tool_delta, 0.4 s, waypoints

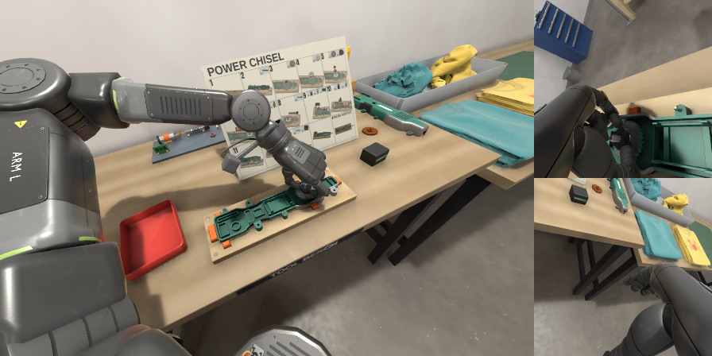R 408 171 -36, 0 100 0, 23 0 97, 96, tips 15 -12 123, 21 106 124, 4 106 125, -13 107 122, -28 104 102. L 60 338 279, 14 97 17, -82 2 57, 15, tips 18 -26 107, 17 -66 108, 6 -45 63, -10 -43 56, -22 -42 51. Base. Head 29 35. Camera 375, -7 71 70, 100 10 0

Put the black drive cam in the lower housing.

R501500500499499501500 L499500500500500500509t499506500i499493500m500500506r500502506l501502505 B500500500 E498500
